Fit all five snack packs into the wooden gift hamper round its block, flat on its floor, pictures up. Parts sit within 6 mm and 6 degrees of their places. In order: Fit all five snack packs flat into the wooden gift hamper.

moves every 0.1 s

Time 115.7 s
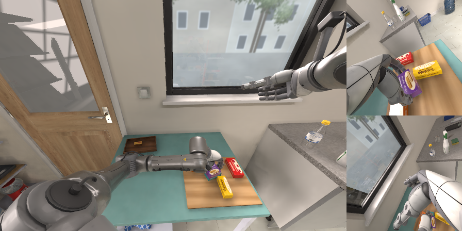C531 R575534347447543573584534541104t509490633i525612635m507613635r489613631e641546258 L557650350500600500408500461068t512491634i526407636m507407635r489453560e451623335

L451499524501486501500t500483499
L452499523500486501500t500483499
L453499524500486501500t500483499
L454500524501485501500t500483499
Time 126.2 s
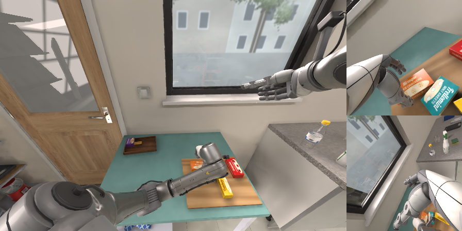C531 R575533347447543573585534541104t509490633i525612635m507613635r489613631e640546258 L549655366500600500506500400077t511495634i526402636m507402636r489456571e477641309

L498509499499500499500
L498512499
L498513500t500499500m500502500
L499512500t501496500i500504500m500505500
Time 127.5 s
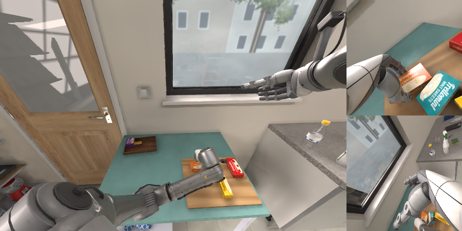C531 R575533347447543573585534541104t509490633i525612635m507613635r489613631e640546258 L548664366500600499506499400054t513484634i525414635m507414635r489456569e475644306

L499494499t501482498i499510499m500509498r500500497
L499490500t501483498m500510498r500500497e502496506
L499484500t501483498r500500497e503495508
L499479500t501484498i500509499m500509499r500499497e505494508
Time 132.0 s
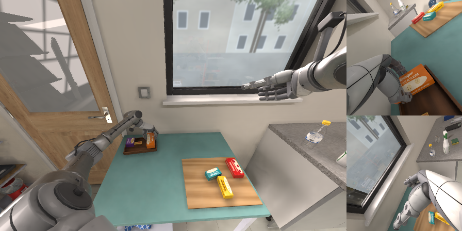C531 R575534347447544573585534541104t509490633i525612635m507613635r489613631e641546258 L461657420501600505401502483054t513485634i526415636m507415635r488453560e410604333

Lt501487498
Lt501487498
Lt501487499
Lt501487499
L500498499499500500500t501487499m499506499
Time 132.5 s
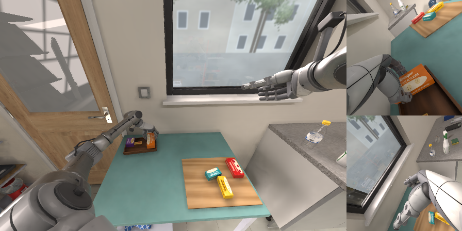C531 R575534347447544573585534541104t509490633i525612635m507613635r489613631e641546258 L461657420501600505401502483054t513485634i526415636m507415635r488453560e410604333

L500498500498499501500t501487498
L501500500498499502500t501487498
L501503500t501487498
L501503498t501487499
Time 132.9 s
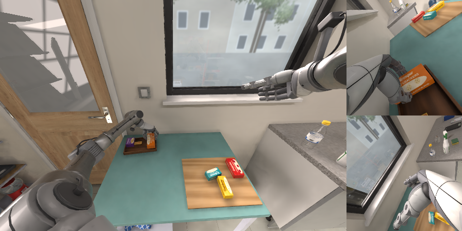C531 R575534347447544573585534541104t509490633i525612635m507613635r489613631e641546258 L461659421500600503402500482054t513485634i526415636m507415635r488453560e411604334

L501501495t501487499
L500500495499500500500t501487499
L500502498497500500500t501487499
L502505501496500499500t501487498
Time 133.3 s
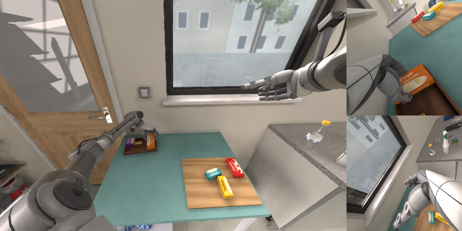C531 R575534347447544573585534541104t509490633i525612635m507613635r489613631e641546258 L461660420500600500402500482054t513485634i526415636m507415635r488453560e412604334

L504506501497500499500t501487498
L503506500t500493500i500503500m500503500
L501504499t500500501i500501500m500501500
L500502498500500500500t500501500i500499500m500499500
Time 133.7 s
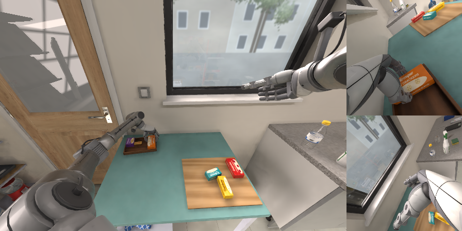C531 R575534347447544573585534541104t509490633i525612635m507613635r489613631e641546258 L462663420501600498402500482055t513486634i526415636m507414636r488453560e415605336

L500500498
Lt500500499i500499500m500499500
Lt500501500i500498500m500499500
Lt500503500i500497500m500497500
Li500496500m500496500
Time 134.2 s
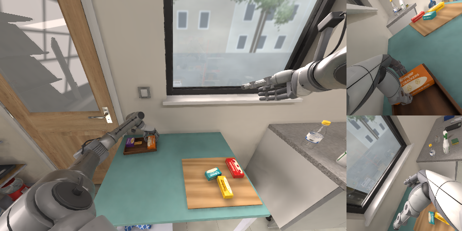C531 R575534347447544573585534541104t509490633i525612635m507613635r489613631e641546258 L462663420501600497402500482061t512489634i526411636m507411636r488453560e415605336

L500497498t499503500i500495500m500495500r500502504
L501492498r501503507
L501484498t500501500r501503507
L506477495501500500500t500502500i500498500m500498500r500501506
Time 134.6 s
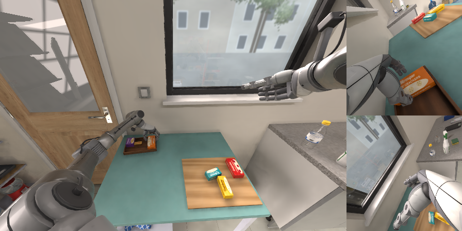C531 R575534347447544573585534541104t509490633i525612635m507613635r489613631e641546258 L462659420501600498402500482067t512491634i526407636m507407636r489456567e414604336

L515473489504500499500t499505500i500495500m500494500r500500504
L523476482508499497500t499509500i500492500m500491500r500500503
L528484477512499496500t498510500i500490500m500490500
L533492473514499494500t498511500i500490500m500490500
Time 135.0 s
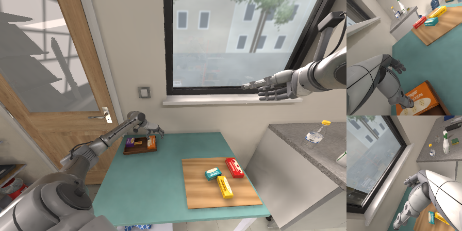C531 R575534347447544573585534541104t509490633i525612635m507613635r489613631e641546258 L473651413504599512402506482088t510501634i526397636m507397636r489456571e407606329

L537496471515498493500t499509499i499493500m500491499
L541499470515498493500i500494499
L542501469514498494500
L544501468511498495500t500501500m500499500
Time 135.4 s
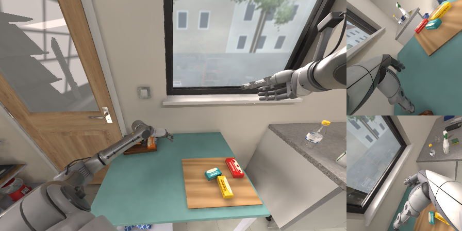C531 R575534347447544573585534541104t509490633i525612635m507613635r489613631e641546258 L490651401512594532404519481102t509508633i526389635m507390635r489456571e404618317

L545500468508498496500e521534481
L545500469505498497500e528532485
L544499471502498498500e531528490
L544498472500498499500e534523495
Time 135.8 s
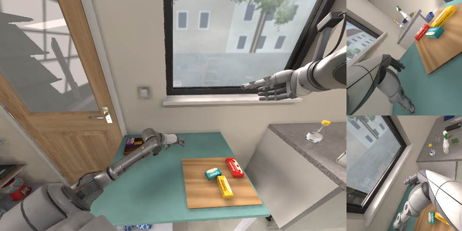C531 R575534347447544573585534541104t509490633i525612635m507613635r489613631e641546258 L509650389514592537405523479103t509508633i526389635m507389635r489456571e414631311

L545499472497498500500e537520499
L546498471495498501500e540516503
L546498471493498502500e542513506
L545498472491498503500e544509508
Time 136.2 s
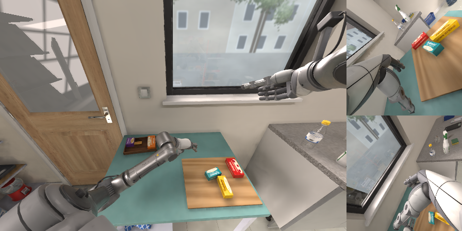C531 R575533347447544573585534541104t509490633i525612635m507613635r489613631e641546258 L529650377511595530405519474103t509508633i526389635m507389635r489456571e431638311

L545498473489498503500e546505510
L545498473488498504500e548502510
L545499473487498504500
L545500473488498504500
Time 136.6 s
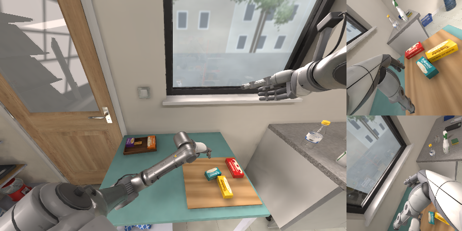C531 R575534347447544573585534541104t509490633i525612635m507613635r489613631e641546258 L548651365505599512406508468103t509508633i526389635m507389635r489456571e450640314

L543501473488498504500
L537502476491498504500
L529505481494499502500
L520507486497500501500
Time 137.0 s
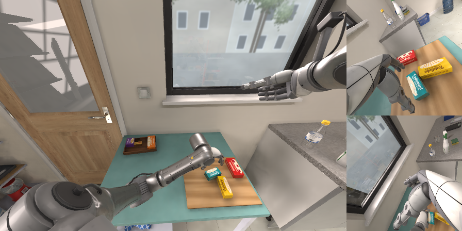C531 R575534347447544573585534541104t509490633i525612635m507613635r489613631e640546258 L563653355500600500406499465103t509508633i526389635m507389635r489456571e467639315

L510508491
L504507495
hold
hold
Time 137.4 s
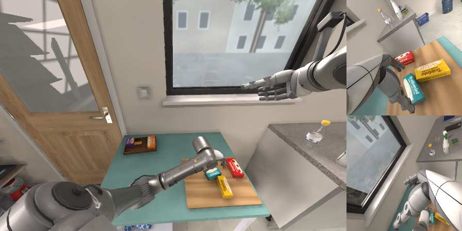C531 R575534347447544573585534541104t509490633i525612635m507613635r489613631e641546258 L565655354499600500406499466103t509508633i526389635m507389635r489456571e469640314

hold
hold
hold
L498500500
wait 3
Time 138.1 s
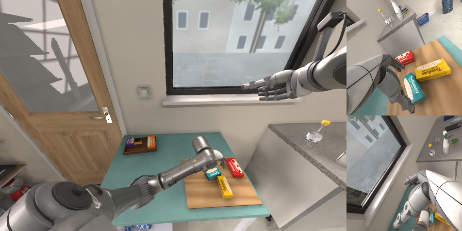C531 R575534347447544573585534541104t509490633i525612635m507613635r489613631e641546258 L565655354499600500406499466103t509508633i526389635m507389635r489456571e469640314

L498504499
L497509499500499499500
L497513499
L498514499t500497500i500504500m500502500
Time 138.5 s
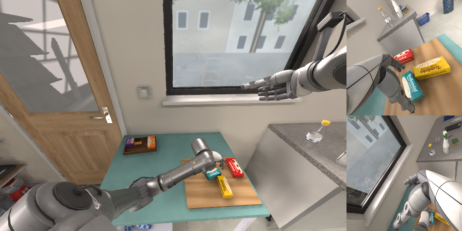C531 R575534347447543573585534541104t509490633i525612635m507613635r489613631e640546258 L564658354500600500406500465103t509508633i526389635m507389635r489456571e467641312

L500512499t501494500i500507500m500506500
L500510499t501491500i500509500m500509500
L500507499t501495500m500506500
L500503499t501495500i500505500m500505500
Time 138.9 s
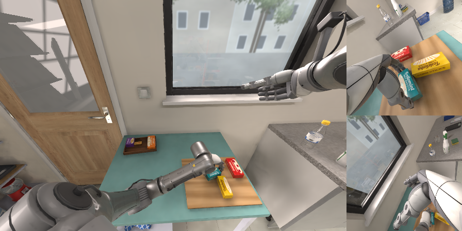C531 R575534347447544573585534541104t509490633i525612635m507613635r489613631e640546258 L564664354500600500406500465087t510501634i526398635m507397635r489456571e466642310

L499501499t500495501m500502501
L499500499t500488501i499505501m500504500r500500498
Lt501482501i499509501m500507500r500500497
Lt501481500i499510501m500509499r500500497
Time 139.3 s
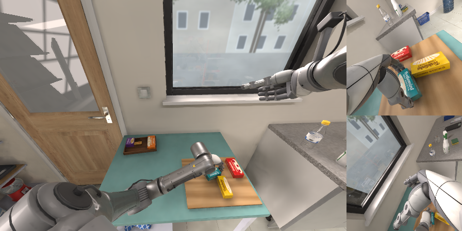C531 R575534347447543573585534541104t509490633i525612635m507613635r489613631e641546258 L564664354500600500406500465084t511499634i526399635m507398635r489456569e466643310

Lt500481500i499511501r500500497
L499498500t500481500m500509500r500500497
L499495500t500482500r500500497
L500490499t500482500i500510501m500508500r500499497
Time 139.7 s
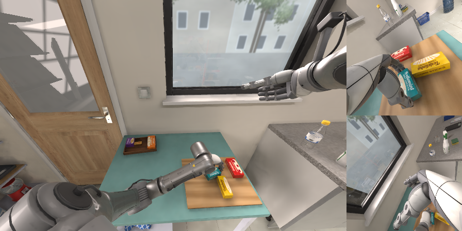C531 R575534347447544573585534541104t509490633i525612635m507613635r489613631e641546258 L564664354500600500406500465083t511498634i526400635m507399635r489456565e466642310

L500484499t500482500r500499497
L499480499t500482500r500499497
L498479499t500482500
L499481499t500482500r500499498
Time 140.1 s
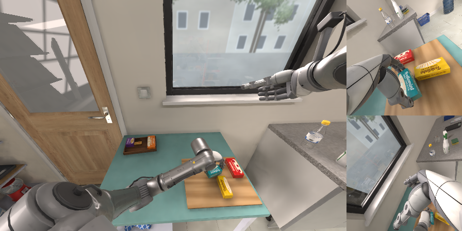C531 R575534347447543573585534541104t509490633i525612635m507613635r489613631e641546258 L564656354500600500406500465083t511498634i526400635m507399635r489455562e467641313

L499488499t500482500
Lt500482500r500498499
Lt500482500
Lt500482500
L498499500t500482500
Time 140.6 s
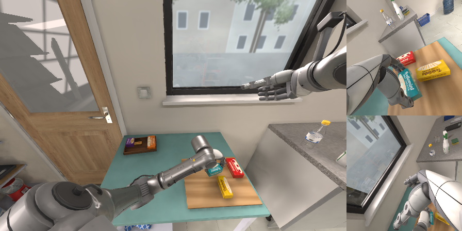C531 R575534347447544573585534541104t509490633i525612635m507613635r489613631e641546258 L564654354500600500406500465083t511498634i526400635m507399635r489453560e468640314

L491496504t500482500
L482492508500498500500t500482500
L470491514500494500500t500482500
L459492520500490500500t500482500
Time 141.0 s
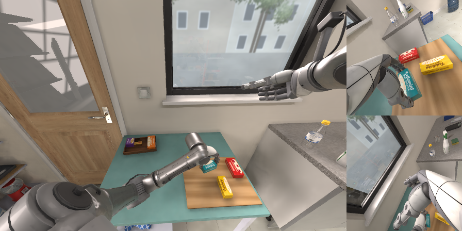C531 R575534347447543573584534541104t509490633i525612635m507613635r489613631e640546258 L554651359500600500409500459083t511498634i526400635m507399635r489453560e463640315

L453494523500485500500t500482500
L451496524500482500500t500482500e477506492
L450499524500481500500t500482500
L451500524500481500500t500482500
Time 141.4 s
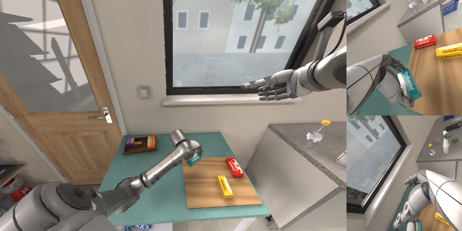C531 R575533347447544573585534541104t509490633i525612635m507613635r489613631e641546258 L533650369501600500423501437083t511498634i526400635m507399635r489453560e452642311

L451500524500481501500t500482500
L451499524500481501500t500482500
L452499524500481501500t500482500
L452498523501481501500t500482500
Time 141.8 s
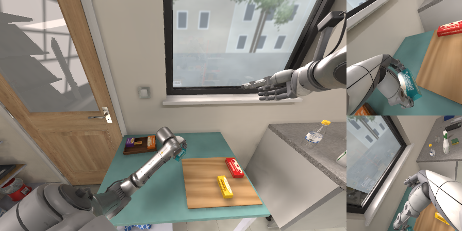C531 R575533347447544573585534541104t509490633i525612635m507613635r489613631e641546258 L513650380501600499443500418083t511498634i526400635m507399635r489453560e443643308

L452498523501480500500t500482500
L451498523501480500500t500482500
L451499523500481501500t500482500
L451499523500481501500t500482500
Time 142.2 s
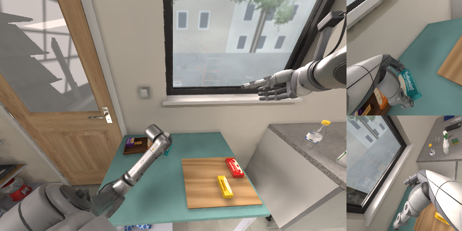C531 R575533347447544573585534541104t509490633i525612635m507613635r489613631e641546258 L491649390502600500469500405083t511498634i526400635m507399635r489453560e436643306

L451499523501481501500t500482500
L452498523501481501500t500482500
L450498524501480501500t500482500
L450500525501481501500t500482500
